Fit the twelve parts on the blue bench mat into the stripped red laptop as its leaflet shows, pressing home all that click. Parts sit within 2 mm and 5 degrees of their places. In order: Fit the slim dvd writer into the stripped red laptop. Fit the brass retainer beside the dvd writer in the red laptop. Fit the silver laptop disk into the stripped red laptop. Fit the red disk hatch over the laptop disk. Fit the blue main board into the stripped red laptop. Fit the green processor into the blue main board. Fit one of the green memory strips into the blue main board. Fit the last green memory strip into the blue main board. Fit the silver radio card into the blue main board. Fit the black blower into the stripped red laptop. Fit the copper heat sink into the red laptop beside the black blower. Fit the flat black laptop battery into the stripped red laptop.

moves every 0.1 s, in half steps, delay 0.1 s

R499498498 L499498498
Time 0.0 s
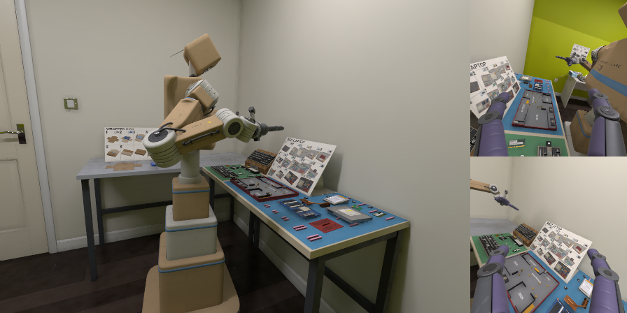C510 R533514478539506592591480463126t500426646i500574647e452524403 L512515622535507407412468464126t500575646i500426647e433499665

R498502499 L499502498
R498514499e501520502 L499514498e507524498
R499530498e503540503 L496528499e509546496
R499542498e501548502 L498542499e511554497
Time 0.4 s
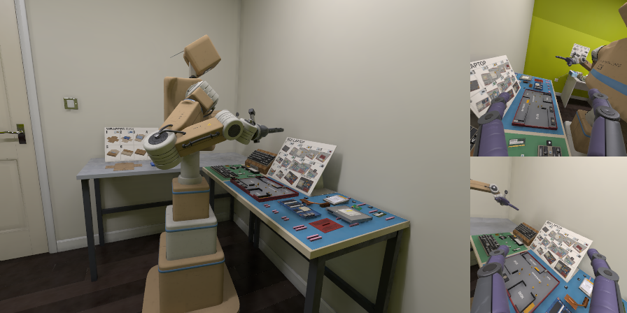C510 R533516478539506592591479463126t500426646i500574647e452526403 L512518622535507407412468465126t500575646i500426647e433501665

R498550499e498548506 L499550498e513554497
R498550499e498546506 L499548498e511552497
R499542498e501542502 L498540499e507546498
R497538497e502542501 L497536497e506546500
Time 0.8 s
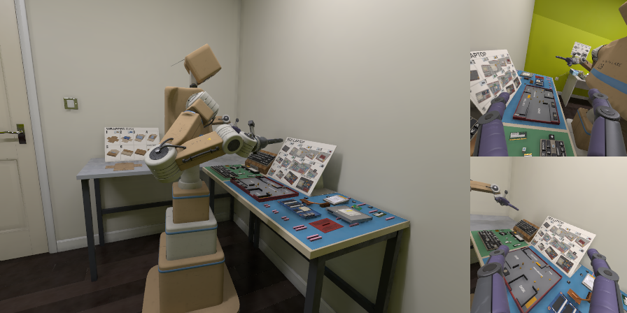C510 R533527478539506592591480463126t500426646i500574647e452536404 L512529622535507407412468464126t500575646i500426647e435513664

R499540498e501544502 L497538497e507548498
R498538499e502542501 L499538498e507546498
R498534499e502540501 L499534498e506548500
R498526499e504540499 L499526498e504548499
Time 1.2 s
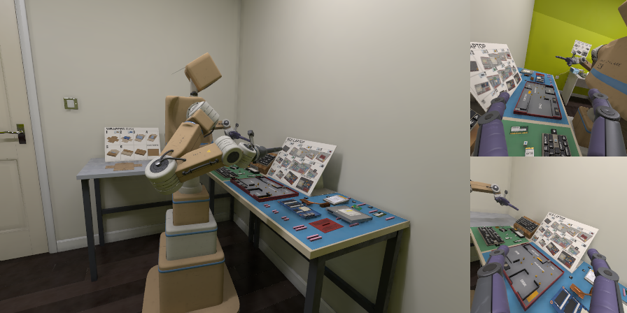C510 R533536478539506592591480463126t500426646i500574647e452545405 L512538622535507407412468465126t500575646i500426647e436523664

Re504526499 Le506530500
hold
hold
hold
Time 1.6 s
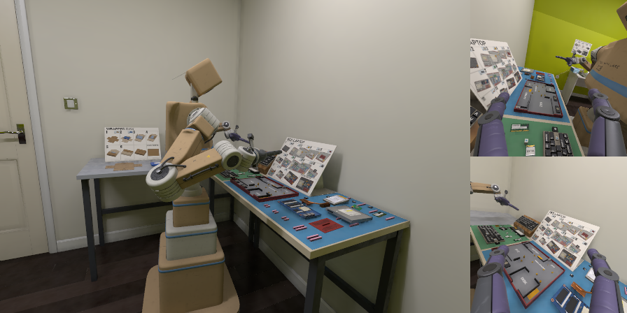C510 R533538478539506592591479463126t500426646i500574647e452551404 L512540622535507407412468464126t500575646i500426647e437530664

R499500498
R499500498
Rt500497498i500504498
Rt500488493i500513494
Rt500479486i500522487
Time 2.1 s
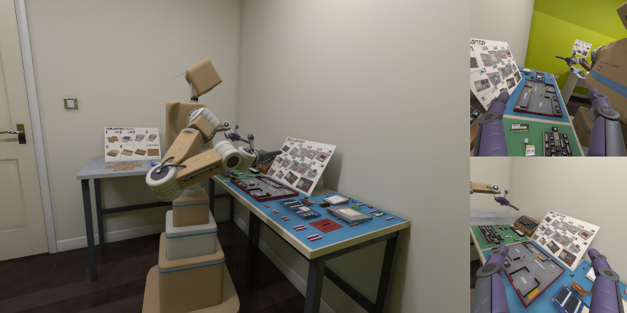C510 R533539478539506592591480463126t500424645i500576646e452551404 L512540622535507407412468465126t500575646i500426647e437530663

Rt500477483i500524484
Rt500484487i500517487
hold
hold
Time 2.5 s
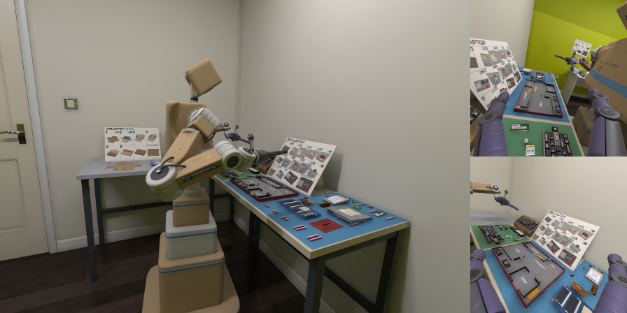C510 R533539478539506592591480463126t500399628i500600631e452551404 L512540622535507407412468465126t500575646i500426647e437530663

hold
R505504495495500496500t500504503i500496503
R513510489487498494500t500512510i500487508
R526520482474496489500i500487508
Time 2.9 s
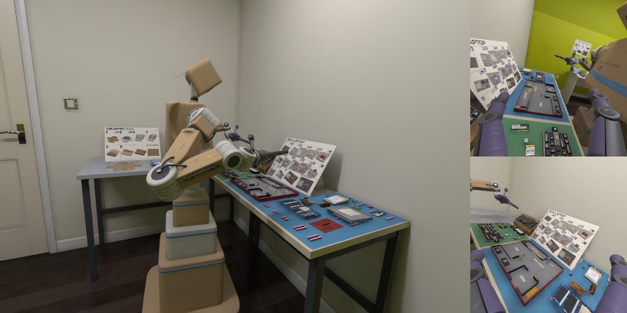C510 R534540477539508592590477464126t500400628i500599631e453550404 L512540622535507407412468465126t500575646i500426647e437530663

R538530475462492481500t500513510i500489507
R548536470448486477500t500513509i500489507
R554538469441482475500t500504502i500494503
R556536472437476472500t500512505i500478509
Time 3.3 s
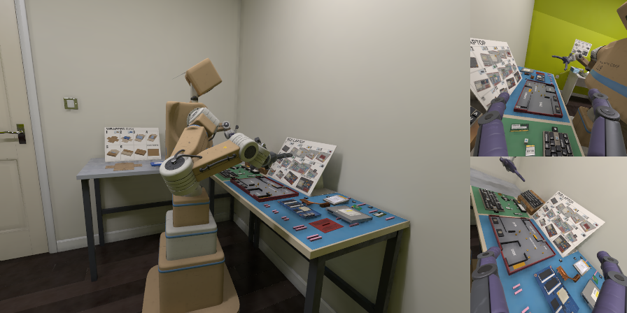C510 R543547472534531589588455482126t500417641i500584640e465542396 L512540622535507407412468464126t500575646i500426647e437530663

R551536475439472475500t500503502i500497503 L496498499
R548534476440470477500t500501501i500501501
R546532477441466479500t500499500i500504499
R546532477441460481500t500505502i500485505
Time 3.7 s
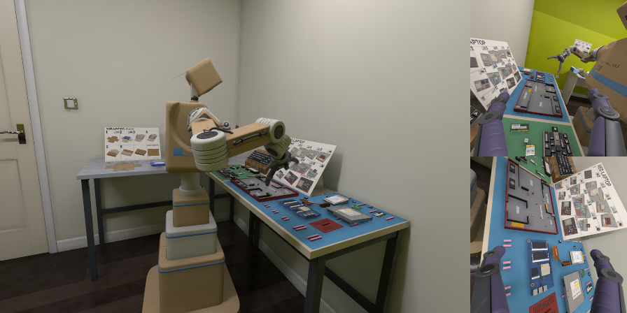C510 R554556467524563574577441525126t500421643i500578644e486523390 L512540622535507407412468464126t500575646i500426647e437530663

R546532476442458484500t500517505i500467508
R546532476446454487500t500499500i500503499
R546532477448452492500e599412569
R548534476449448496500i500519494
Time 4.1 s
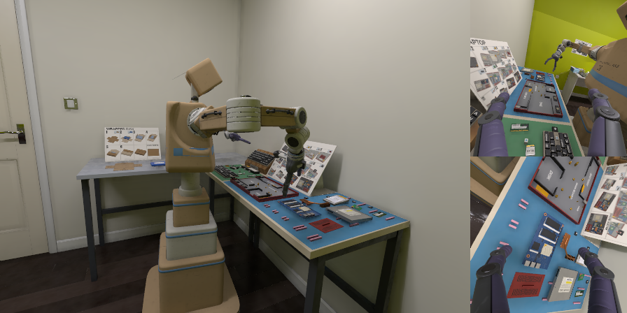C510 R564564462511587549554453570121t500427646i500565649e507500397 L512540622535507407412468464126t500575646i500426647e437530663

R551538475451446499500
R553540473456450502500
R553540473459450505500
R546536477467458507500
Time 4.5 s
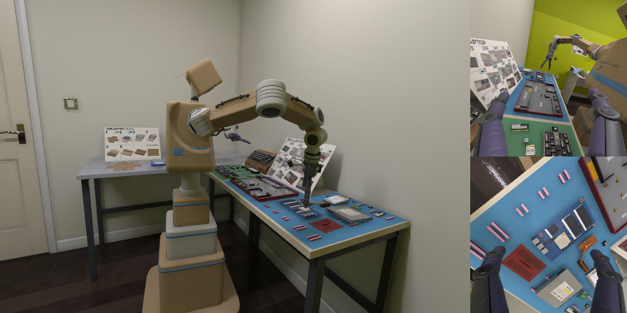C510 R576574456497598518520483596126t500421644i500578645e528487418 L512540622535507407412468464126t500575646i500426647e437530663

R539530480473466507500
R525520486482480503500
R511510491491490502500
R502504492496494501500
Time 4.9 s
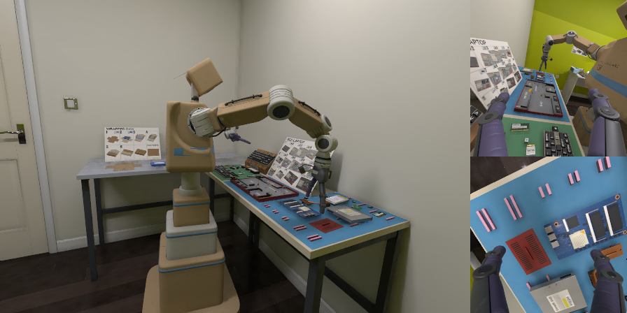C510 R583580452490599500499500600126t500421644i500578644e539488438 L512540623535507407412468465126t500575646i500426647e437530663

hold
hold
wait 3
R497496497
hold
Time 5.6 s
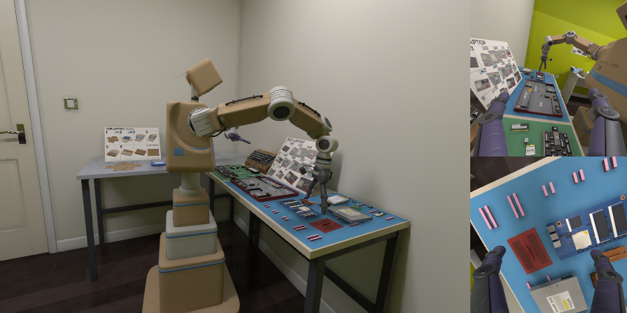C510 R584580451490599499497501600126t500421644i500578644e540488440 L512540622535507407412468465126t500575646i500426647e437530663

hold
R496498499
hold
B500499501
B499493507
B499481519
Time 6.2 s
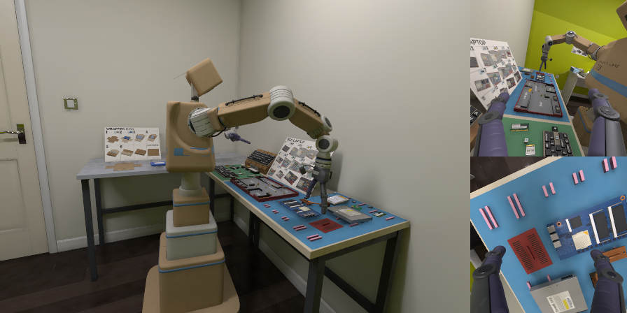C510 R584580451490599498497501600126t500421644i500578644e540488440 L512540622535507407412468464126t500575646i500426647e437530663

B499468533
B498456545
B498447554
B499441561
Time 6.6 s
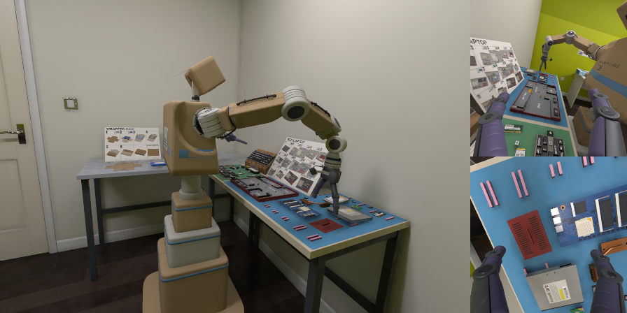C510 R595580452490599497486501599126t500421644i500578644e551488436 L505540614545507411417468455126t500575646i500426647e428530650

B499439563
B498439562
B498443558
B499451550
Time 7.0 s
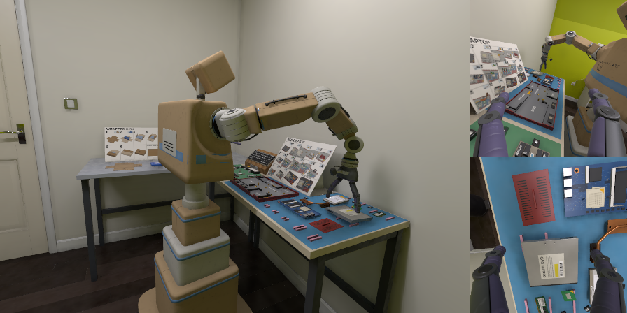C510 R614580456490599496468501595126t500421644i500578644e573488433 L496540599561507421427468440126t500575646i500426647e413530620

B499462539
B498474526
B499489511
hold
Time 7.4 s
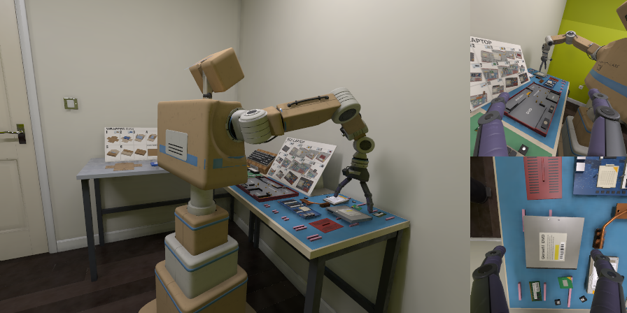C510 R625580460491599495458501591126t500421644i500578644e588488433 L492540589569507428433468433126t500575646i500426647e407530599

hold
hold
hold
hold
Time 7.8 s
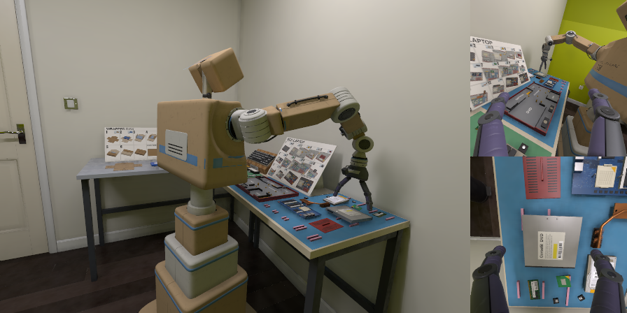C510 R624580460491599494458501591126t500421644i500578644e588488433 L492540590569507428433468433126t500575646i500426647e406530598

hold
hold
R496496499
R494494501500502500500
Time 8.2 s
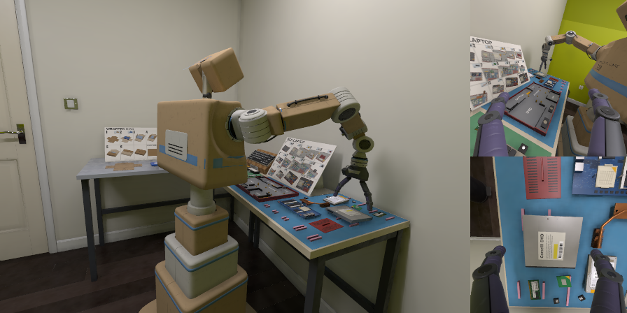C510 R624580460491599495458501591126t500421644i500578644e588488433 L492540590569507428433468433126t500575646i500426647e406530598

R496500499
R498506499
R500508497
R500508497
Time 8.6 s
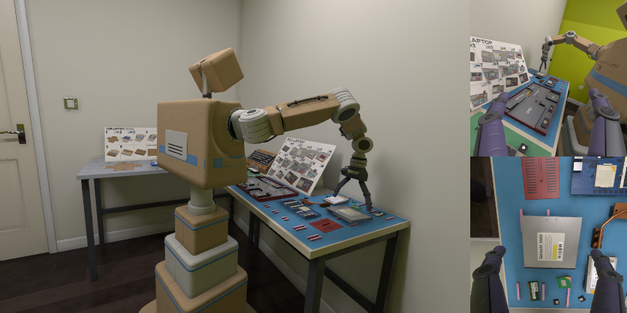C510 R624581461491599495459501591126t500421644i500578644e588488433 L492540590569507428433468433126t500575646i500426647e406530598

R497506498
R496504499
R497502498
R498502496
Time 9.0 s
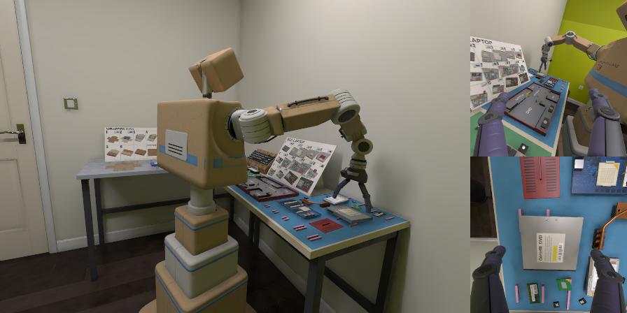C510 R624582461491599495459501591126t500421644i500578644e589489433 L492540590569507428433468433126t500575646i500426647e406530598

hold
hold
hold
R497504500
R499514504501500498500
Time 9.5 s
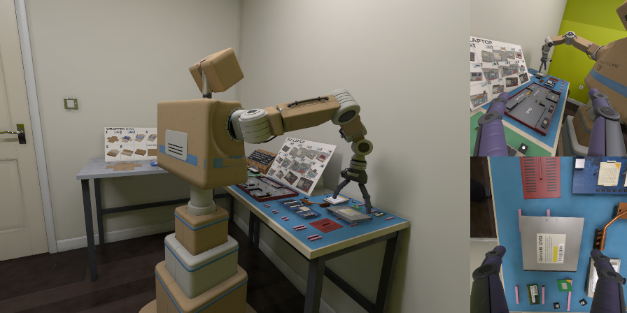C510 R624583460491599495459501591126t500421644i500578644e589489433 L492540590569507428433468433126t500575646i500426647e406530598

R501526506502498497500e499504517
R499532504e498500516
R497518500504498498500e500502510
hold
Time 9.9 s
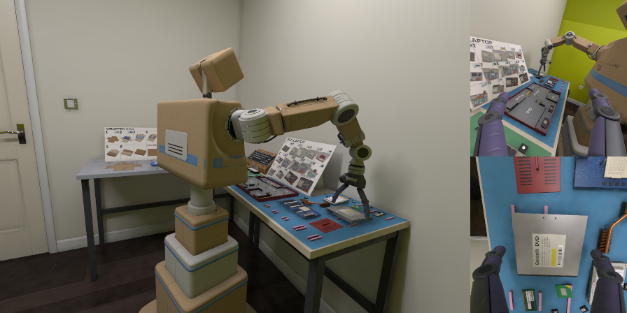C510 R624589462492600495458501591126t500421644i500578644e589490435 L492540590569507428433468433126t500575646i500426647e406530598

R498498499
R498498499500500500500
hold
hold
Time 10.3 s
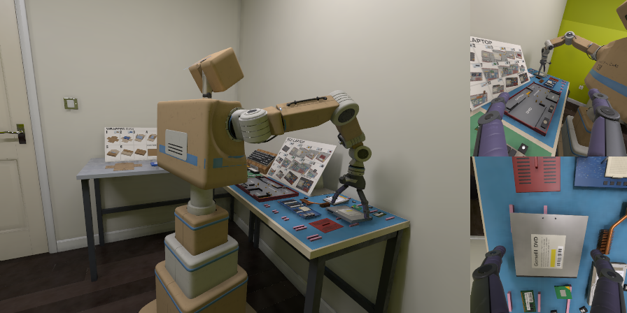C510 R624589462492600496458500591126t500421644i500578644e589490435 L492540590569507428433468433126t500575646i500426647e406530598

R498488496
R497476495
R498456496
R498436496
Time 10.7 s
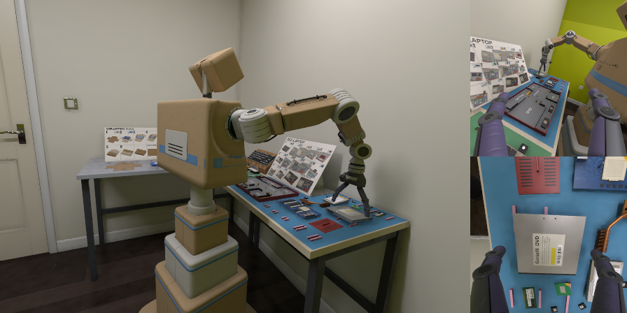C510 R623586462492600496458500591126t500421644i500578644e588488434 L492540590569507428433468433126t500575646i500426647e406530598

R495412493
R486398492
R473402486e476446478
R459420480e481460467
